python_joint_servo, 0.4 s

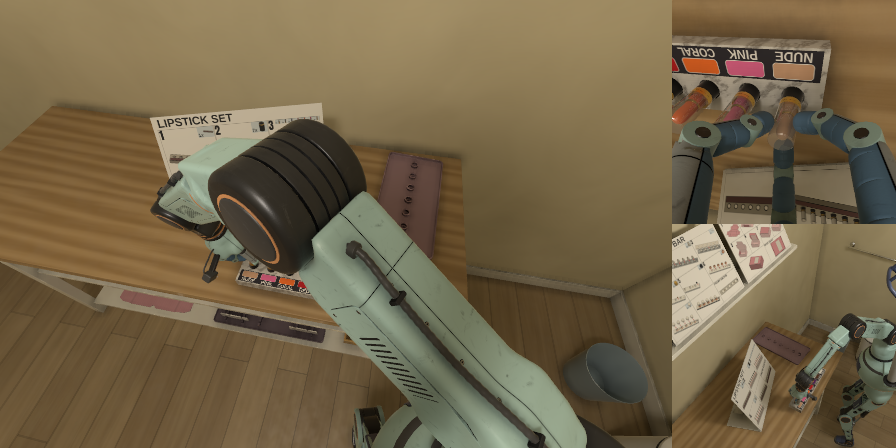R joints -49 51 80 -23 53 19, 411 398 81, 13 -22 -97, 71 71 -7, 19, tips 0 -18 146, 15 9 146, -15 8 147. Torso joints 305. Base. Head -3 56. Camera 41 206 746, 56 -3 -83, -5 -100 0
arm.servo_j([-0.854, 0.890, 1.391, -0.403, 0.923, 0.327])
arm.gripper.move(0.019)
arm.move_thumb(0.000, -0.018, 0.146)
arm.move_index(0.015, 0.009, 0.146)
arm.move_middle(-0.015, 0.008, 0.147)
torso.move(0.305)
base.move(0.000, 0.000, 0.000)
head.move(-0.049, 0.977)

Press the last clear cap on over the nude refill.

arm.servo_j([-0.854, 0.891, 1.391, -0.405, 0.922, 0.328])
arm.gripper.move(0.040)
arm.move_thumb(0.000, -0.027, 0.146)
arm.move_index(0.024, 0.014, 0.147)
arm.move_middle(-0.024, 0.013, 0.147)
